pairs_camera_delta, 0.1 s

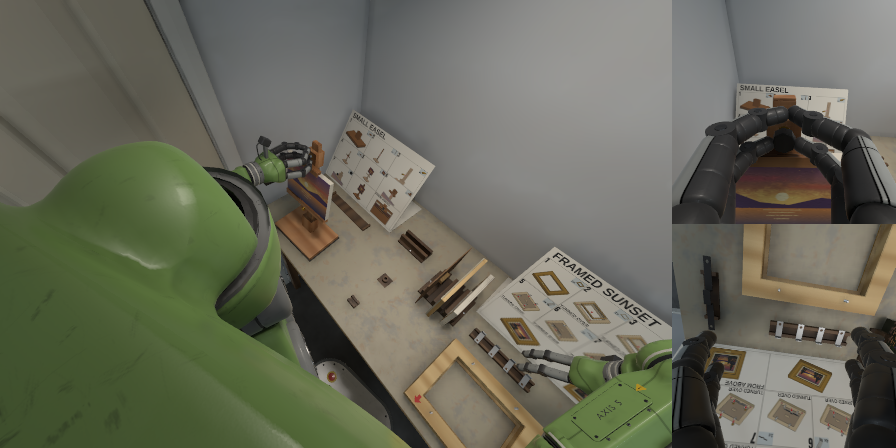R 496 358 569, 0 57 82, -75 -55 38, 126, tips 18 -74 147, 18 74 147, -18 74 147, -18 -74 147. L -90 -198 730, 73 -45 52, 68 61 -42, 0, tips 19 10 143, 18 -3 142, -18 -17 146, -18 18 146. Base. Head 42 55. Camera 853, 0 -57 -82

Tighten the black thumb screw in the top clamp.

R: position x=+0 y=+0 z=+0 index index_x=+0 index_y=+0 index_z=+0 | L: position x=+7 y=+7 z=-2 rotation rx=+21.9 ry=-13.3 rz=+15.9 thumb thumb_x=+0 thumb_y=-2 thumb_z=-1 index index_x=+0 index_y=+3 index_z=-1 middle middle_x=+0 middle_y=+15 middle_z=-6 ring ring_x=+0 ring_y=-16 ring_z=-6 | base forward=+0 left=+0 turn_left=+0.0
